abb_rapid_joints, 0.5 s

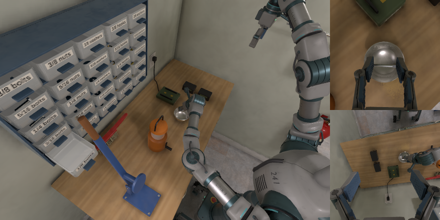R joints 156 -7 127 52 26 115 143, 424 -373 571, 0 0 -100, 0 100 0, 96. L joints 79 -10 -76 58 -124 72 30, 602 -196 105, 40 -28 -87, -59 -81 0, 45. Torso joints 383. Base. Camera 333 475 954, 32 -53 -78, -79 -61 9
T_ROB_R: MoveAbsJ [156.5,-6.9,127.5,51.7,26.4,114.7,143.1], vmax, fine, tool0;
T_ROB_R: g_MoveTo 96.0;
T_ROB_L: MoveAbsJ [79.4,-10.2,-75.5,57.6,-123.9,71.7,30.5], vmax, fine, tool0;
T_ROB_L: g_MoveTo 45.4;
Set_torso [383.0];
Set_base [0.0,0.0,0.0];

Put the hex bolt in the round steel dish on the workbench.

T_ROB_L: MoveAbsJ [78.8,-11.8,-75.8,52.5,-123.6,69.2,27.4], vmax, fine, tool0;
T_ROB_L: g_MoveTo 41.2;
Set_base [0.1,-0.1,0.0];
